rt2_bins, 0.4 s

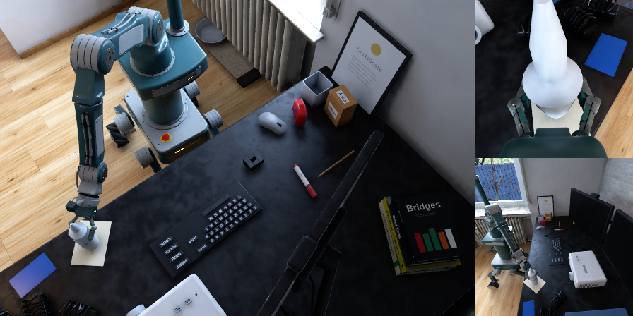R 508 -504 103, 62 -64 -45, -71 -70 0, 52. Camera 1114 -317 1435, -38 24 -89, 54 84 0

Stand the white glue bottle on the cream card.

0 126 130 123 128 128 128 106
